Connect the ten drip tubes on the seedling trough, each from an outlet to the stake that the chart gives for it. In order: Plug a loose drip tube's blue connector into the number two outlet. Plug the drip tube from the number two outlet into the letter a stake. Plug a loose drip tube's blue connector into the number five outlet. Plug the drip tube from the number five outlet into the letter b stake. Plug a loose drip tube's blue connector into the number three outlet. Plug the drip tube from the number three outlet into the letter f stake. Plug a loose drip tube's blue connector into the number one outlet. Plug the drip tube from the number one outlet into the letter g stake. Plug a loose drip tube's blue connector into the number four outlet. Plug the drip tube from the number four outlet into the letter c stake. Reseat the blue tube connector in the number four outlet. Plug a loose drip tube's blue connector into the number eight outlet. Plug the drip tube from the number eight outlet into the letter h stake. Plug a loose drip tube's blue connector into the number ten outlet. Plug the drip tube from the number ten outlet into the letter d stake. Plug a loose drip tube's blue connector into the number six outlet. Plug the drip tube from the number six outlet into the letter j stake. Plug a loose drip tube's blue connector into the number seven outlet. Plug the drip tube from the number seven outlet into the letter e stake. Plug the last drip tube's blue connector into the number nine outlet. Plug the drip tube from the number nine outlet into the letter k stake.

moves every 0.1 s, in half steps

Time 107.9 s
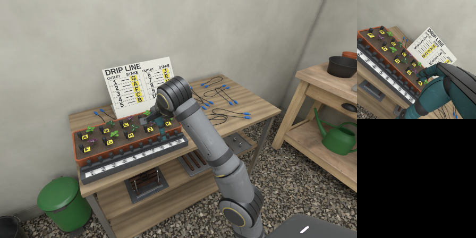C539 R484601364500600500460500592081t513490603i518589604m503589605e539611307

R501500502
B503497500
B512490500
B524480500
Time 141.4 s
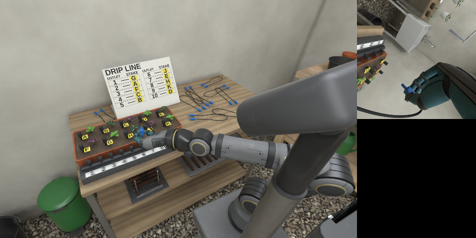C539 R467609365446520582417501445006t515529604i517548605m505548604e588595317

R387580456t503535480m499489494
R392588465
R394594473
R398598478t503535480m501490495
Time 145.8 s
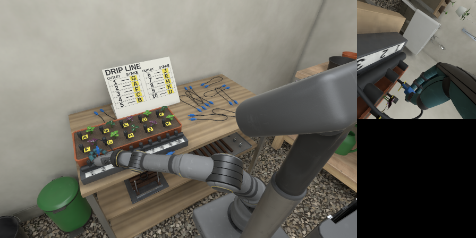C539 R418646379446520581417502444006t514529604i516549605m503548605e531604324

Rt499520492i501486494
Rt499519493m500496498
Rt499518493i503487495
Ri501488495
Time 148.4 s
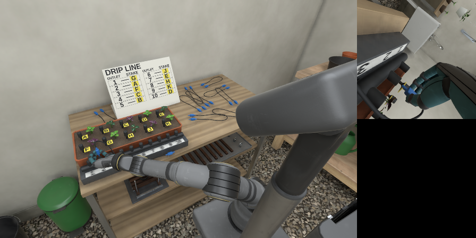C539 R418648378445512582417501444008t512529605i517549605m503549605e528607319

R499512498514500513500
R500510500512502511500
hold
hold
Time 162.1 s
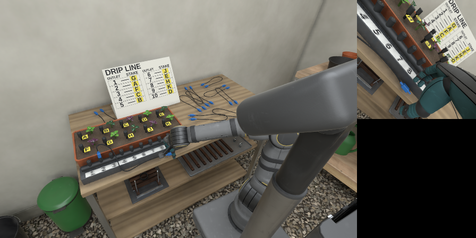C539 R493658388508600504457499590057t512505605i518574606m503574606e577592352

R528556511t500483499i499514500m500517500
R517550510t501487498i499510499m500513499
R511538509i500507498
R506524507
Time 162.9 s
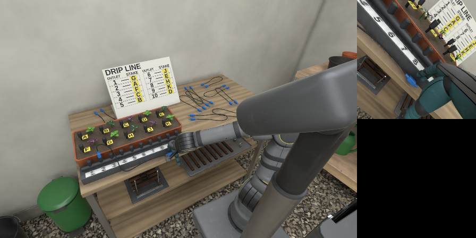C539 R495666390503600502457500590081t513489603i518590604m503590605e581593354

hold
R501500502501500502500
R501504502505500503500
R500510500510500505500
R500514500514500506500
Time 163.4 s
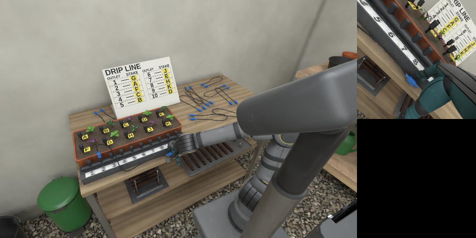C539 R495667390502600505457496590081t513490603i518589604m503590605e581593354

R499516498517500508500
R499516498517500508500
R499516498517500508500
R499516498515500508500e497500497
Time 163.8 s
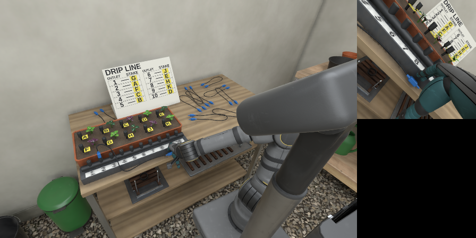C539 R495669390498599514457487589081t513490603i518589604m503590605e580592352

R500516500515500508500
R500514500512500507500
R502512499510500505500
R500510500
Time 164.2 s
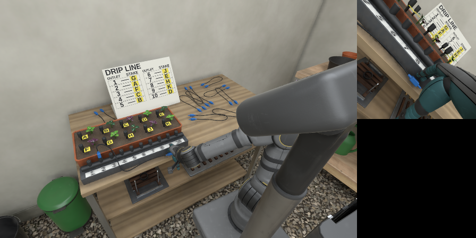C539 R495671390495598520458480588081t513490603i518589604m503590605e579592352

R501510502
R501508502
R501508502
R501506502
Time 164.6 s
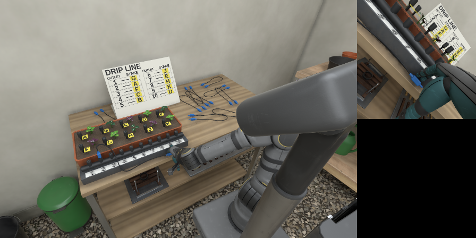C539 R495673390494598521458479588081t513490603i518589604m503590605e578592351

R501506502
R501506502
R501506502
R500506500
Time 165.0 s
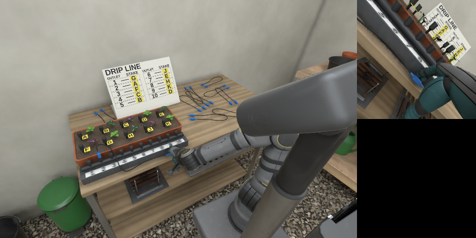C539 R495674390494598521458479588081t513490603i518589604m503590605e578592351

R500508500
Rm501500501
R501500502
Rm501499501
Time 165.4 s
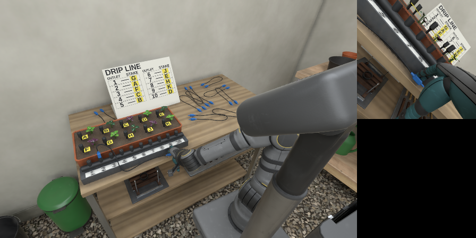C539 R495674390494597521458478588081t513490603i518590604m503591605e577591350

Ri500498501
Rm500498500
hold
hold
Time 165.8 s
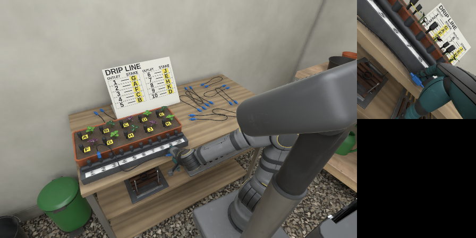C539 R495674390494598521458478588081t513490603i518589604m504589605e577592350

hold
hold
R503502497498500499500
R505504494
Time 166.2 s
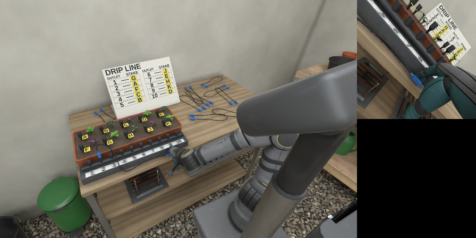C539 R495674390494598521458479588081t513490603i518589604m503589605e577592351

R505506490
R507506490
R508508485499500498500
R510508483
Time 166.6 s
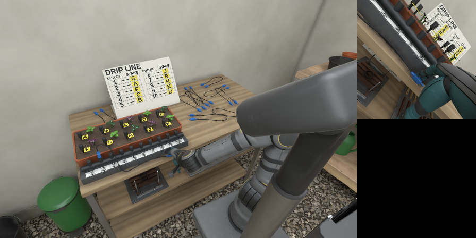C539 R496674388495598521458479588081t513490603i518591604m503592605e578592351

R509506481e509506518
R510504478m500496501
R512504476
R513504473i500496501m501494502
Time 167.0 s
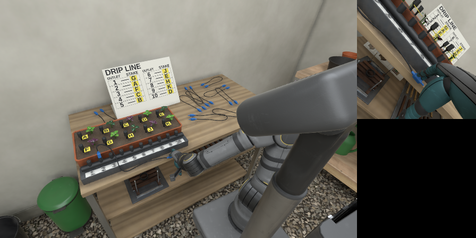C539 R497674385495598521458478588081t513490603i518590604m503592605e580593354

R512504471m501493502
R512502471e514510521
R511500472i500502500m500501500
R510498476e510510526
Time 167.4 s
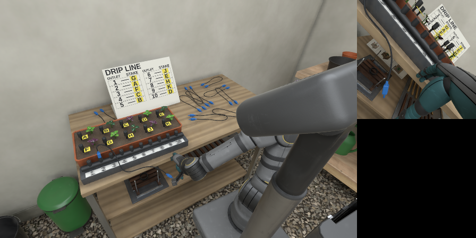C539 R499675381495598521458479588081t513490603i518588604m504587606e582594356

R508498483
Rm500502499
hold
hold
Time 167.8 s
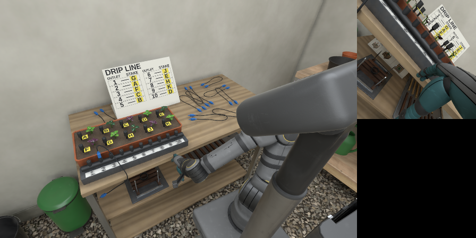C539 R500675378495598520458479588081t513490603i518589604m504590605e583595358

hold
hold
hold
hold
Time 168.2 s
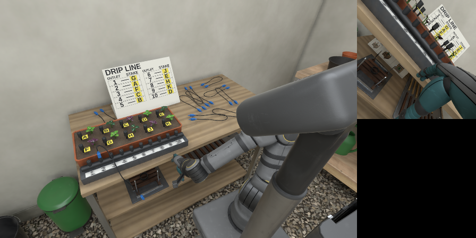C539 R500675378495598520458480588081t513490603i518589604m504590605e583595358

hold
hold
hold
hold
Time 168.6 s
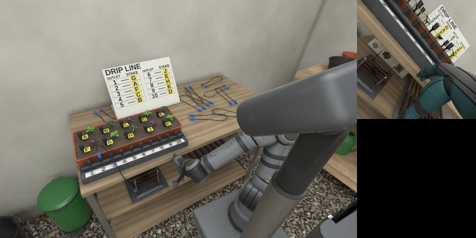C539 R500675378495598520458479588081t513490603i518589604m504590605e583595358

hold
hold
hold
hold
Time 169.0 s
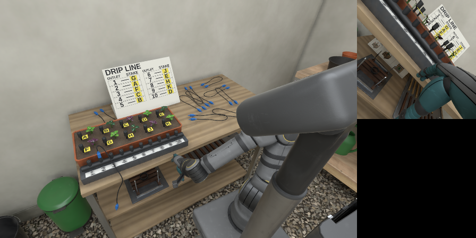C539 R500675378495598520458479588081t513490603i518589604m504590605e583595358

hold
hold
hold
hold
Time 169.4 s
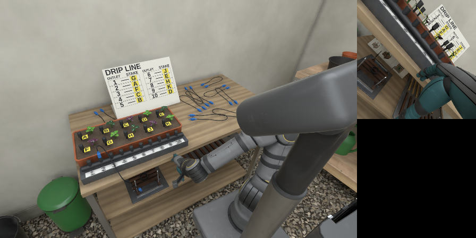C539 R500675378495598520458479588081t513490603i518589604m504590605e583595358

hold
hold
hold
hold
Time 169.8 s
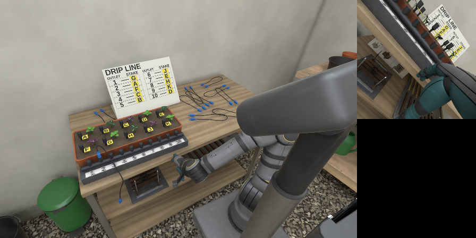C539 R500675378495598520458479588081t513490603i518589604m504590605e583595358

hold
hold
hold
hold
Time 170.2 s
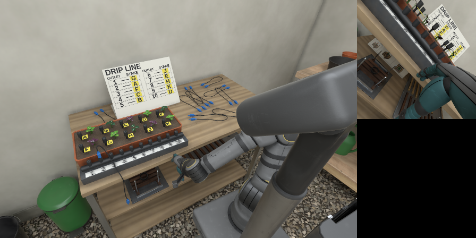C539 R500675378495598520458479588081t513490603i518589604m504590605e583595358

hold
hold
hold
hold
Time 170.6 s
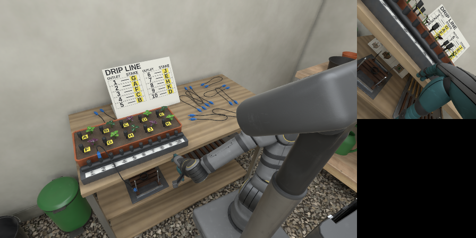C539 R500675378495598520458479588081t513490603i518589604m504590605e583595358

hold
hold
hold
hold
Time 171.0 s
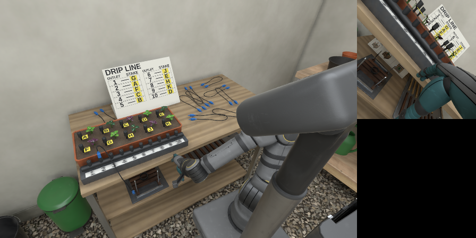C539 R500675378495598520458479588081t513490603i518589604m504590605e583595358

hold
hold
hold
hold
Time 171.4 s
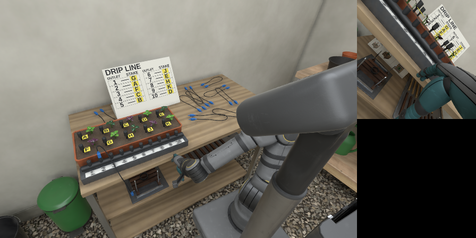C539 R500675378495598520458479588081t513490603i518589604m504590605e583595358

hold
hold
hold
hold
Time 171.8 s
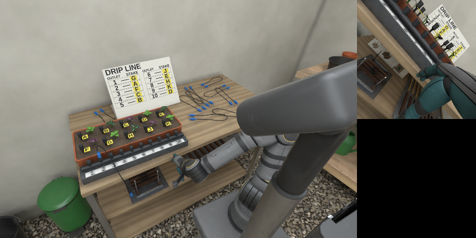C539 R500675378495598520458479588081t513490603i518589604m504590605e583595358

hold
hold
hold
hold
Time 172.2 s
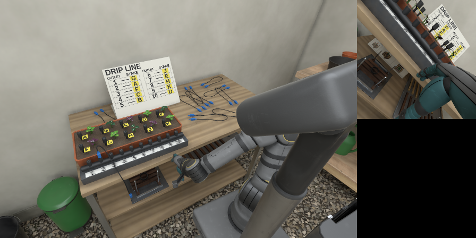C539 R500675378495598520458479588081t513490603i518589604m504590605e583595358

hold
hold
hold
hold
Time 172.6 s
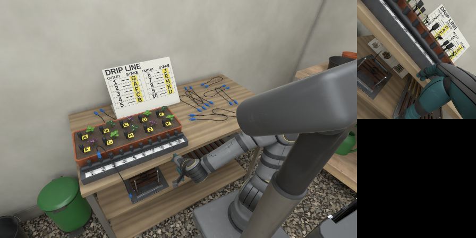C539 R500675378495598520458479588081t513490603i518589604m504590605e583595358

hold
hold
hold
hold
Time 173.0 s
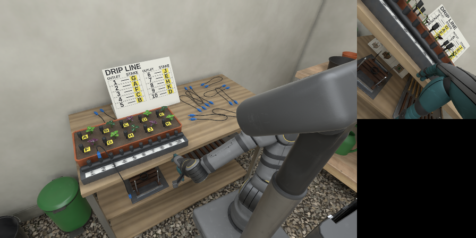C539 R500675378495598520458479588081t513490603i518589604m504590605e583595358

hold
hold
hold
hold
hold
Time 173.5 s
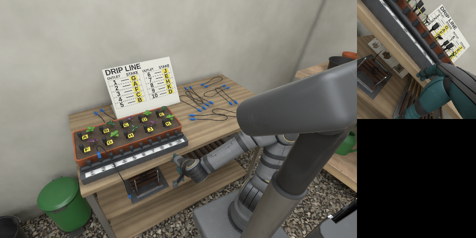C539 R500675378495598520458479588081t513490603i518589604m504590605e583595358

B500501500
B497507500
B493518500
B487532500
